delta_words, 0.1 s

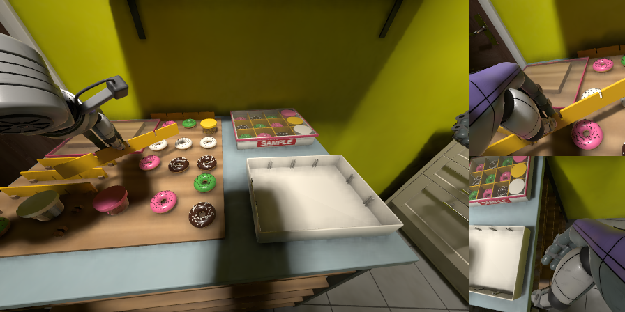R 420 140 219, -65 61 -46, -2 59 81, 39, tips 15 20 124, 21 74 125, 4 74 125, -12 75 122. L -263 211 286, 3 96 27, 66 18 -73, 0, tips 16 -43 122, 21 -56 124, 5 -56 124, -12 -55 121. Base. Camera 321, 0 65 76, 100 0 0

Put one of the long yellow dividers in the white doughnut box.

R right 0t500500500i500500500m500500500 L right 42 down 1 near 8 cw 6 tipright 1t500487495i499511495m500504498r500502499 B500500500
